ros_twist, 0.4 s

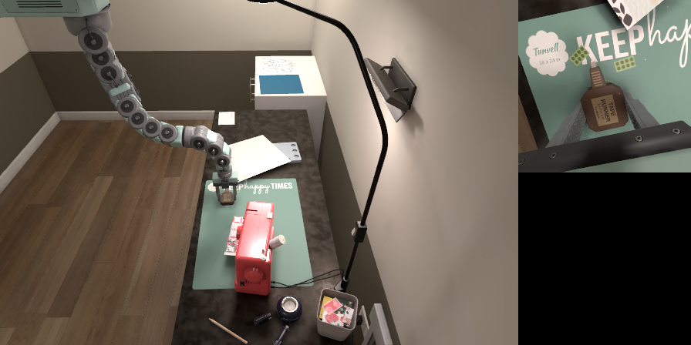R 564 -128 -2, 0 0 -100, 100 7 0, 63. Base. Camera 718 -1284 1148, 0 76 -65, 100 0 0

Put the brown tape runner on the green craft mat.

twist: {linear: {x: 0.000, y: 0.001, z: -0.002}, angular: {x: 0.00, y: 0.00, z: 0.00}}
gripper: {position: 0.087}
cmd_vel: {linear: {x: 0.000, y: 0.000}, angular: {z: 0.000}}
